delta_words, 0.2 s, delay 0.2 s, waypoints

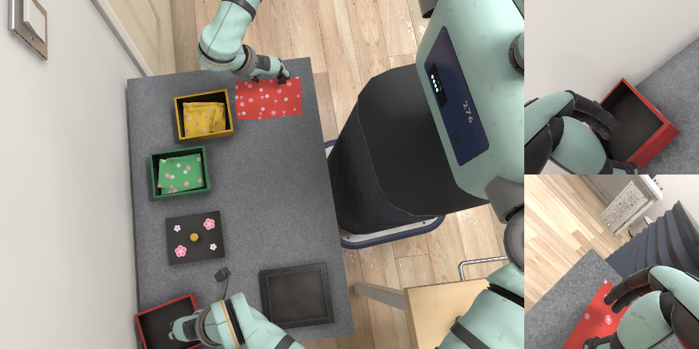R -1 887 424, 0 100 -1, 100 0 7, 41, tips 13 12 105, 18 66 106, 3 66 106. L -150 847 -118, 0 100 0, 94 0 35, 38, tips 12 -14 104, 18 -64 105, 4 -65 105. Base. Camera 918, -2 98 21, 100 2 0

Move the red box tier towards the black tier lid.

R up 1 near 1 cw 1 close 1t500499500i500501500m500500500 L down 9 close 5t500499500i500501500m500501500 B500501500
